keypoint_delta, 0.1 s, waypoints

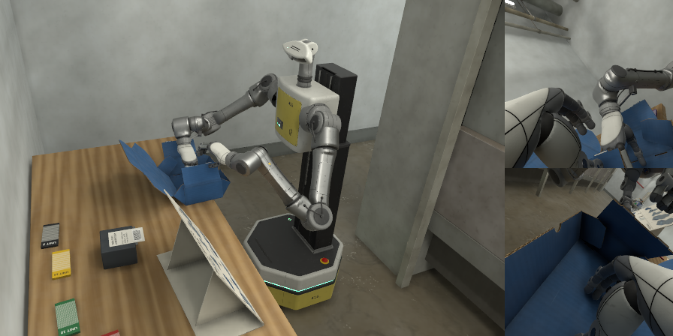R -228 990 1608, -5 100 -3, 41 -1 -91, 59, tips 12 13 134, 25 89 135, 6 88 135, -12 89 131. L -145 845 1520, -56 71 44, 55 71 -44, 45, tips 14 -20 133, 25 -82 135, 7 -82 135, -11 -82 132. Base. Camera 1009, 2 50 87, 100 -5 0

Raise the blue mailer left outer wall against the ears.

R500509499499500507502501498t500499500i500503500m500501500r500500500 L511485474519523487482478515t497522499i500487500m500489500r500489500 B500500500
